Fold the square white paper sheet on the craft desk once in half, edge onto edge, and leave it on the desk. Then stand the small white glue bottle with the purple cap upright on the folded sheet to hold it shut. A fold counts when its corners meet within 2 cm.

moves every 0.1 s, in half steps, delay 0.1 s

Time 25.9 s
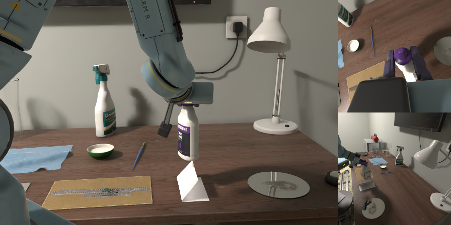C514 R508548455517550585598500481029e472447395

hold
R500500500
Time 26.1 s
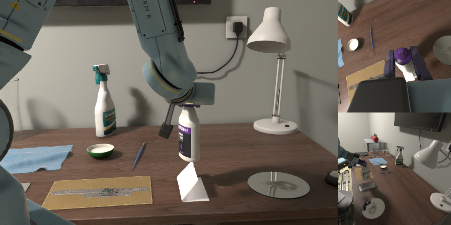C514 R509548454517550585598500481029e473447395

hold
R500508500
R500518500
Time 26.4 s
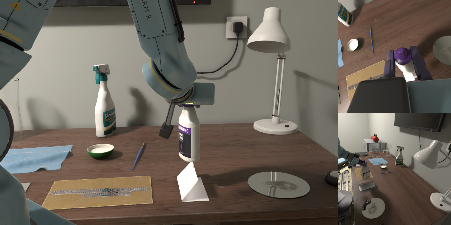C514 R509548454517550585598500481029e473448396

R500532500
R501544497
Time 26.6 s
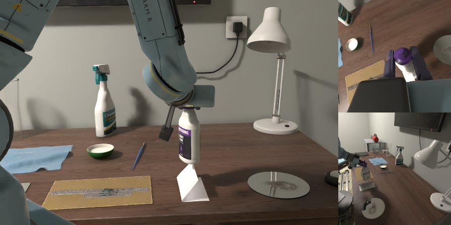C514 R509550454517550585598500481029e474449396

R506550498
R508548499
